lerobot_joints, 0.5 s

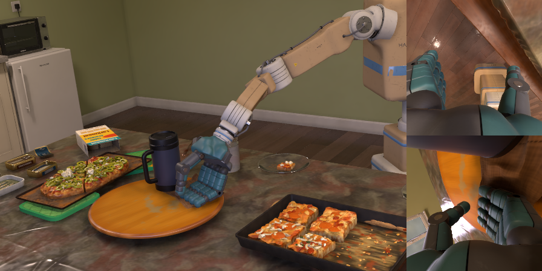R joints 11 68 54 -146 49 50, 455 -929 72, 30 -65 -69, -29 63 -72, 19, tips 0 -24 180, 43 20 183, 14 20 183, -14 20 183, -43 20 183. L joints 54 16 65 18 -116 100, 652 241 94, -2 0 -100, 0 -100 0, 156, tips 0 97 180, 43 -93 183, 14 -93 183, -14 -93 183, -43 -93 183. Torso joints 440. Camera 1952 -1021 728, -95 10 -31, 13 99 -9
{"right_j1.pos": 10.9, "right_j2.pos": 68.0, "right_j3.pos": 54.1, "right_j4.pos": -145.9, "right_j5.pos": 48.6, "right_j6.pos": 50.1, "right_grip.pos": 12, "right_thumb_x.pos": 0.0, "right_thumb_y.pos": -23.9, "right_thumb_z.pos": 180.3, "right_index_x.pos": 42.7, "right_index_y.pos": 20.4, "right_index_z.pos": 183.4, "right_middle_x.pos": 14.2, "right_middle_y.pos": 20.4, "right_middle_z.pos": 183.4, "right_ring_x.pos": -14.2, "right_ring_y.pos": 20.4, "right_ring_z.pos": 183.4, "right_little_x.pos": -42.7, "right_little_y.pos": 20.4, "right_little_z.pos": 183.4, "left_j1.pos": 54.1, "left_j2.pos": 15.9, "left_j3.pos": 64.9, "left_j4.pos": 18.3, "left_j5.pos": -116.0, "left_j6.pos": 99.8, "left_grip.pos": 100, "left_thumb_x.pos": 0.0, "left_thumb_y.pos": 96.6, "left_thumb_z.pos": 180.2, "left_index_x.pos": 42.7, "left_index_y.pos": -93.4, "left_index_z.pos": 183.4, "left_middle_x.pos": 14.2, "left_middle_y.pos": -93.4, "left_middle_z.pos": 183.4, "left_ring_x.pos": -14.2, "left_ring_y.pos": -93.4, "left_ring_z.pos": 183.4, "left_little_x.pos": -42.7, "left_little_y.pos": -93.4, "left_little_z.pos": 183.4, "t1.pos": 439.7}

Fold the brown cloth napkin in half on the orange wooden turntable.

{"right_j1.pos": 3.9, "right_j2.pos": 70.9, "right_j3.pos": 57.7, "right_j4.pos": -138.2, "right_j5.pos": 42.7, "right_j6.pos": 45.5, "right_grip.pos": 13, "right_thumb_x.pos": 0.0, "right_thumb_y.pos": -24.5, "right_thumb_z.pos": 180.4, "right_index_x.pos": 42.7, "right_index_y.pos": 22.0, "right_index_z.pos": 182.7, "right_middle_x.pos": 14.2, "right_middle_y.pos": 22.4, "right_middle_z.pos": 183.2, "right_ring_x.pos": -14.2, "right_ring_y.pos": 21.3, "right_ring_z.pos": 183.9, "right_little_x.pos": -42.7, "right_little_y.pos": 21.3, "right_little_z.pos": 183.9, "left_j1.pos": 54.1, "left_j2.pos": 15.9, "left_j3.pos": 64.9, "left_j4.pos": 18.4, "left_j5.pos": -116.0, "left_j6.pos": 99.8, "left_grip.pos": 100, "left_thumb_x.pos": 0.0, "left_thumb_y.pos": 96.6, "left_thumb_z.pos": 180.2, "left_index_x.pos": 42.7, "left_index_y.pos": -93.4, "left_index_z.pos": 183.4, "left_middle_x.pos": 14.2, "left_middle_y.pos": -93.4, "left_middle_z.pos": 183.4, "left_ring_x.pos": -14.2, "left_ring_y.pos": -93.4, "left_ring_z.pos": 183.4, "left_little_x.pos": -42.7, "left_little_y.pos": -93.4, "left_little_z.pos": 183.4, "t1.pos": 439.6}
